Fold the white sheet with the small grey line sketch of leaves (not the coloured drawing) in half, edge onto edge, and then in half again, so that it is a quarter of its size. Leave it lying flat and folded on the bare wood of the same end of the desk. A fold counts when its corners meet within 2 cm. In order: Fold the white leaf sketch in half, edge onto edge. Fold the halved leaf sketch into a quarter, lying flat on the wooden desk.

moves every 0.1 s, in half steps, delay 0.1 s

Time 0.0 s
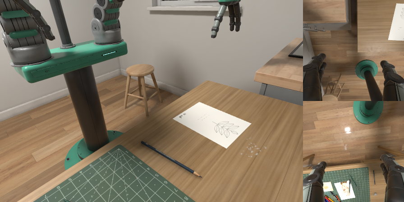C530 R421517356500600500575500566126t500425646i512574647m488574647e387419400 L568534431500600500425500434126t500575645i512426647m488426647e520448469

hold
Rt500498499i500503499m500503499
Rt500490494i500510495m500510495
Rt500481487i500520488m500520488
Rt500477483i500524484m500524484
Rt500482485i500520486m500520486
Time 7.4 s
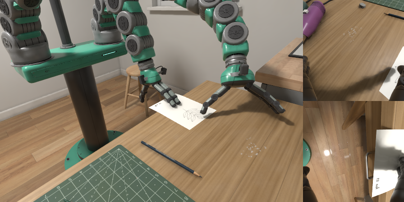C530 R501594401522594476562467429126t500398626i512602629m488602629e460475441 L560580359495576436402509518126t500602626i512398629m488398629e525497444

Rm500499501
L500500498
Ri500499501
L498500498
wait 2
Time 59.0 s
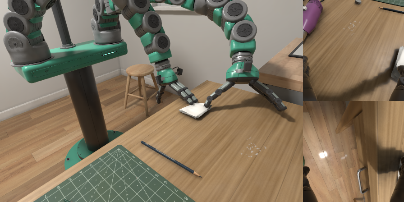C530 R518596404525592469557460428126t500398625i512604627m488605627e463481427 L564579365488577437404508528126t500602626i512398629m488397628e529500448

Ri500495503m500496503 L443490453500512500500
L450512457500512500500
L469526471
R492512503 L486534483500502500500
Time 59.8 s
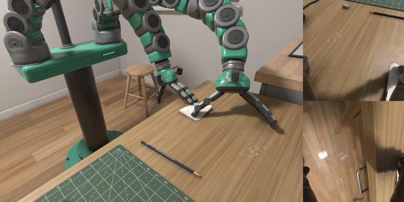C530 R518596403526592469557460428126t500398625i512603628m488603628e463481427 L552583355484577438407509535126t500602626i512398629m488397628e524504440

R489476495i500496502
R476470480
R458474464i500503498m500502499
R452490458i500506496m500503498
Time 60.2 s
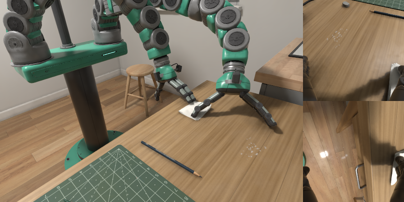C530 R515592402524592470558462428126t500398625i512596632m488600631e460477425 L552584355482577439407506535126t500602625i512398629m488397628e524505440

R456506460
R470522477
R487530493
R496528502
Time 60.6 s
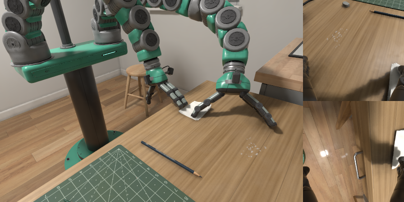C530 R507593394524593471558462428126t500398625i512601629m488602629e454476417 L552584355482577439407506535126t500602625i512398629m488397628e525505440

R498522504
R496516502
hold
Rm500497503
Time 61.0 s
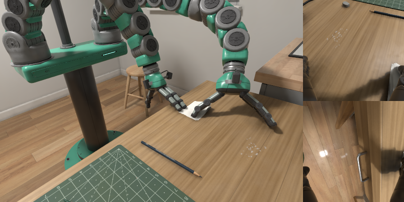C530 R506596395525592469557461428126t500398625i512605627m488605626e456478418 L552584355482577439407506535126t500602625i512398629m488397628e525505440

Ri500496503m500496503 Lt500499501
R498504500m500495504
R500492500i500495504
R500476500m500495504 L500504500
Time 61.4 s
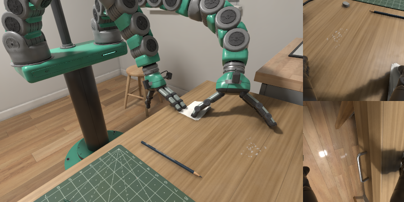C530 R506596395525592469557460428126t500398625i512604627m488604627e456478418 L552584355482577439407506535126t500602625i512398629m488397628e525505440

R502454500i500496503m500496503 L500492500
R500438500i500499501m500500499 L500476500
R484426505i500502499m500502498 L502450502
R469420513 L507428509
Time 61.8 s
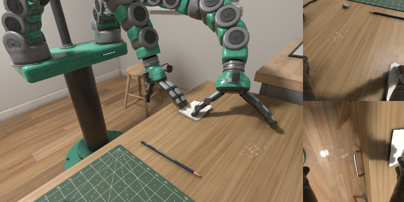C530 R506588395524593471558462428126t500398625i512600630m488600630e451473416 L552582355483577438407508535126t500602626i512398629m488397628e524503440

R461426516 L521422526t500500499
R455442514 L536426541
R459462510 L545442548
R466478505 L547460550
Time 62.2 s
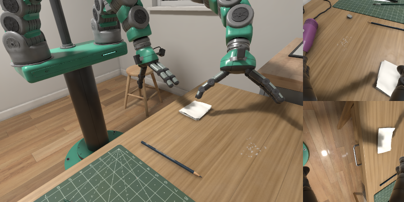C530 R498573398524592471558462428126t500398625i512603629m488600630e440460416 L556566360484577438407509535126t500601626i512398629m488397628e525491446

R472484505 L547468550
R474488504 L545470546t500502499
R482494504 L527482530
L509496511
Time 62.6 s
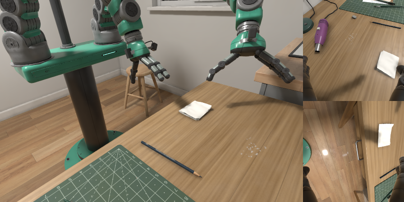C530 R492569399524593471558462428126t500398625i512602629m488600630e435456416 L566558370484577438407509535126t500601626i512398629m488397628e531487453

hold
hold
L500500500
hold
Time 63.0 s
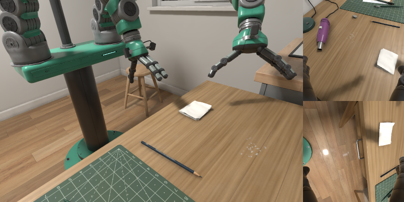C530 R491569399523593471558463428126t500398625i512602629m488600630e434455415 L567558371484577438407509535126t500602625i512398629m488397628e532487454

hold
hold
hold
hold
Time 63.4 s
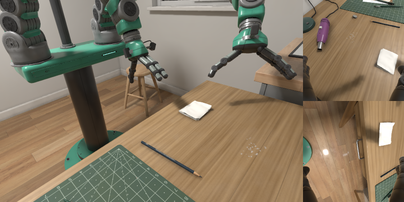C530 R491569399523593471558463428126t500398625i512602629m488600630e434455415 L567558371484577438407509535126t500602625i512398629m488397628e532487454

hold
hold
hold
hold
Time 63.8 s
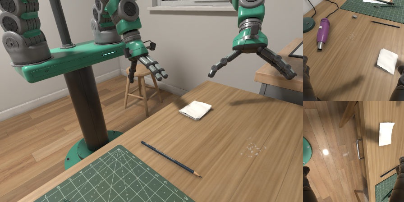C530 R491569399523593471558463428126t500398625i512602629m488600630e434456415 L567558371484577438407509535126t500602625i512398629m488397628e532487454

done
